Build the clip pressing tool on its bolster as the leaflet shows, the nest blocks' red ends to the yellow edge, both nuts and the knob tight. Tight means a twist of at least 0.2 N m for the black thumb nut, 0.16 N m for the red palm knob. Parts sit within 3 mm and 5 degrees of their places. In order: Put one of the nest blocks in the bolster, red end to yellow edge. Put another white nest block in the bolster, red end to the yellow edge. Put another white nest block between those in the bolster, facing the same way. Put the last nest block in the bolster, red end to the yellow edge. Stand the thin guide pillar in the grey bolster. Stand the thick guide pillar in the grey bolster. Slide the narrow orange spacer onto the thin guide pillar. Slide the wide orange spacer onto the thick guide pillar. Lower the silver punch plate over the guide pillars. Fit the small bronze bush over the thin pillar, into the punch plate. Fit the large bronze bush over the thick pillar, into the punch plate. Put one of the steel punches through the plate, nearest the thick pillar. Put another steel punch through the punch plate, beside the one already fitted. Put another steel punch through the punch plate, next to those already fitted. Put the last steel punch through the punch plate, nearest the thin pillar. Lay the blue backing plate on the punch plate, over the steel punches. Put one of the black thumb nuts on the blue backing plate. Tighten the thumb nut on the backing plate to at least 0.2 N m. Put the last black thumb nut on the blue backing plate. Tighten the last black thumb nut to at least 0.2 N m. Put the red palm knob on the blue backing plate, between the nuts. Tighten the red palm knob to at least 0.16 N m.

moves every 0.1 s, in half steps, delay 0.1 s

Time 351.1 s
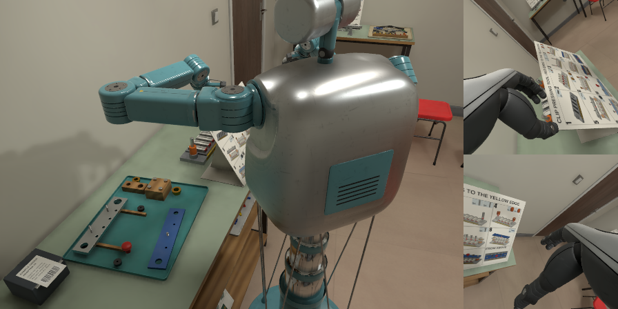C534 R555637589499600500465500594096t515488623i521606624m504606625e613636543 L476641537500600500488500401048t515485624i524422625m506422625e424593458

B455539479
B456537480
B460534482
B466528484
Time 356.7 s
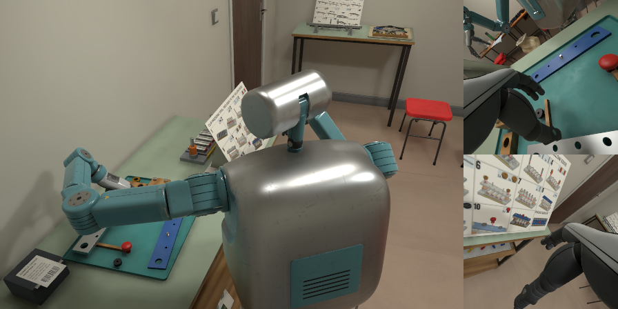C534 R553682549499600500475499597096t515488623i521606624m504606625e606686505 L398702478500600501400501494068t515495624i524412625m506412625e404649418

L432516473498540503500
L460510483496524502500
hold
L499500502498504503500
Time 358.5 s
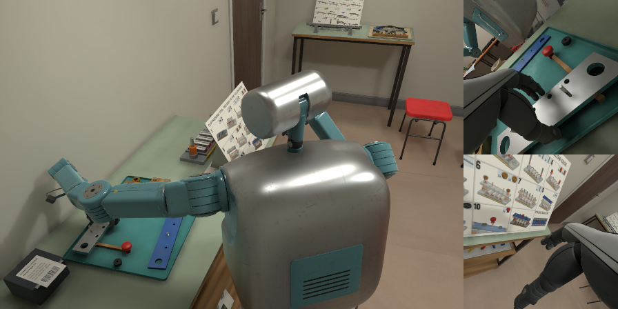C534 R553682549499600500475499597096t515488623i521606624m504606625e606686505 L382712472500600500403500524064t515493624i524415625m506413625e406654433

Lt500501500i500506500m500505500
Li500505500m500505500
Li500500501m500505500
Li500499500m500505500
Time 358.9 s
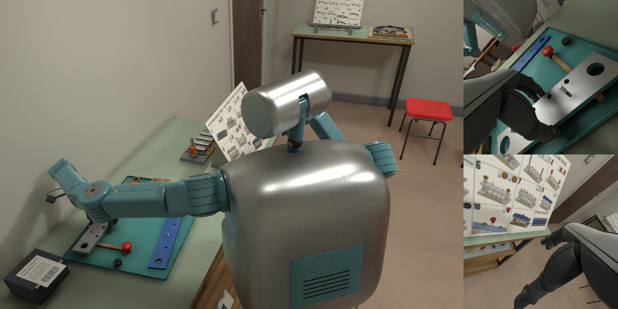C534 R553682549499600500475499597096t515488623i521606624m504606625e606686506 L382712472500600500403500524057t515492624i524421625m506420625e406654433

Lt500498500i500501500m501500500
Lt501487499i499507499m500505499
Lt501476497i499512498m500510497
Lt502471496i499514498m499513497
Lt502473496
Lt502471495i499516497m500515496
hold
L500496500
L498494499
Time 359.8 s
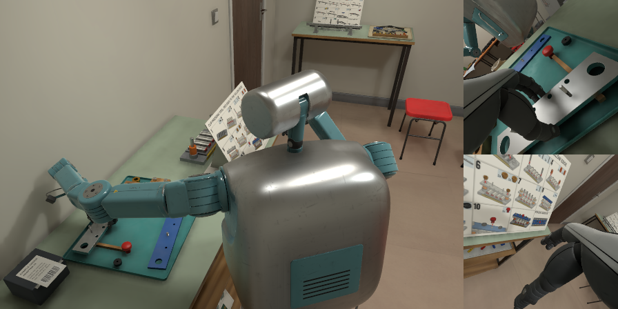C534 R553682549499600500475499597096t515488623i521606624m504606625e606686506 L382712472500600500403500524052t515490624i524423625m507423625e406654433

L500492497
L500478500
L500464500
L499468502
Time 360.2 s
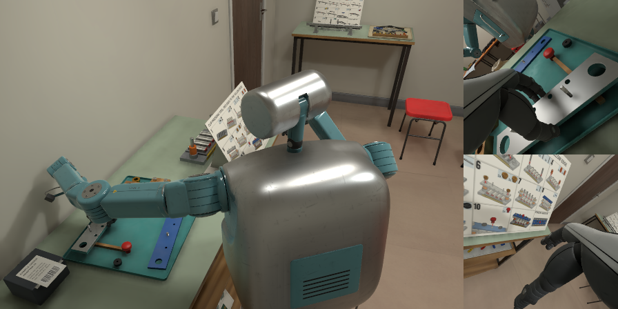C534 R553682549499600500475500597096t515488623i521606624m504606625e606686506 L381708471500600500403500524052t515490624i525423625m507423625e406653432

L500482500
hold
hold
L500484500e498488499
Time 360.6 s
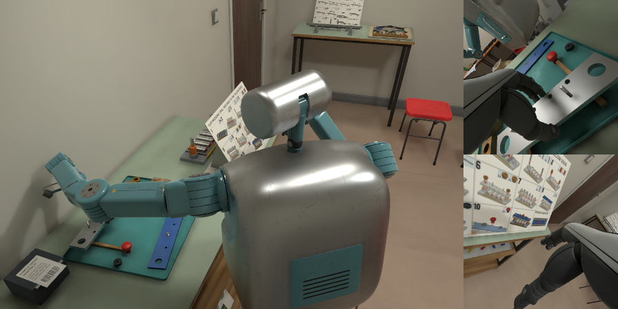C534 R553682549499600500475499597096t515488623i521606624m504606625e606686506 L381707471500600500403500524052t515490624i525423625m507423625e406652432

L500474500e495478496
L500478500e497484498
Le498494499
hold
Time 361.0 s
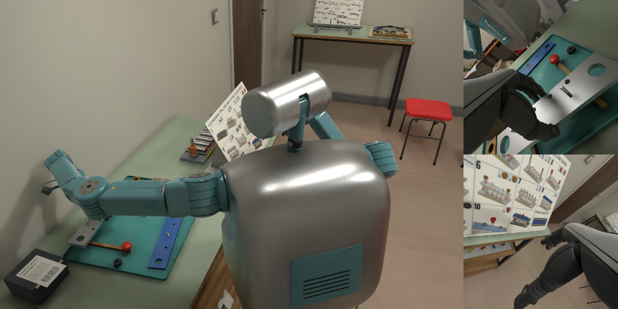C534 R553682549499600500475499597096t515488623i521606624m504606625e606686505 L381703471500600500403500524052t515490624i525423625m507423625e405649431

hold
R501498498
R501488498e498490499 L501486498e501488498
R501474498e497476495 L501470498e503472500
